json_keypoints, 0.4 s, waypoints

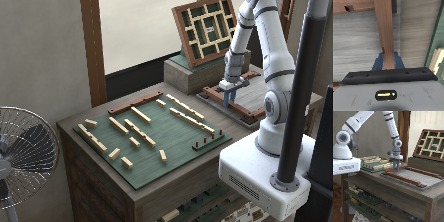R 516 -201 53, 1 -1 -100, 1 100 -1, 30. Camera -490 996 996, 65 -53 -54, -63 -78 1
{"arm": {"points": [514.1, -199.9, 173.3, 515.7, -225.6, 53.5, 515.9, -176.0, 53.2]}}

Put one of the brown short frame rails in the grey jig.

{"arm": {"points": [512.7, -200.7, 169.7, 514.5, -211.9, 49.8, 514.6, -191.9, 49.6]}}
